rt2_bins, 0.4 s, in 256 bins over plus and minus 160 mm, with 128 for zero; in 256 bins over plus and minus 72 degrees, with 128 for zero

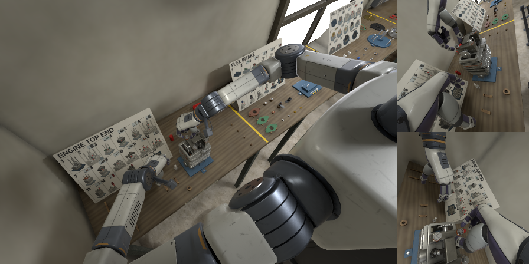R 476 133 229, 0 -1 -100, 59 81 -1, 13, tips 15 27 124, 15 67 125, 7 43 74, -10 40 66, -21 39 60. L 417 297 169, 0 0 -100, -67 74 0, 81, tips 15 2 124, 24 -95 125, 6 -95 125, -10 -40 66, -22 -39 59. Base. Camera 88 344 950, 44 -31 -84, -58 -82 0

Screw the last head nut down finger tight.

0 129 128 128 128 127 177 220 128 128 128 128 128 128 128 128 128 128 128 128 128 128 128 128 128 128 128 128 128 38 128 128 128 128 128 128 128 128 128 128 128 128 128 128 128 128 128 128
